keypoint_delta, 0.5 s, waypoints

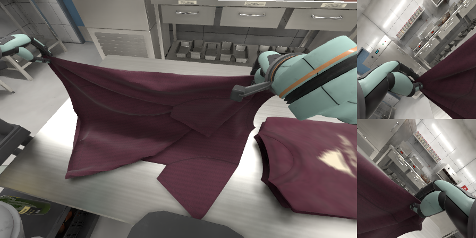R 175 242 284, 8 93 37, 20 -37 91, 0, tips 13 37 102, 17 48 105, 5 48 105. L -418 242 414, 8 93 36, -19 37 -91, 0, tips 14 -41 102, 18 -51 106, 2 -42 103. Base. Head 12 42. Camera 469, -3 81 59, 100 4 0

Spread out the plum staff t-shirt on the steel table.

R500499497501500501501500501t504526484i500479489m499489494 L500499497499499501499499501t504474483i498525488m502505497 B509500500
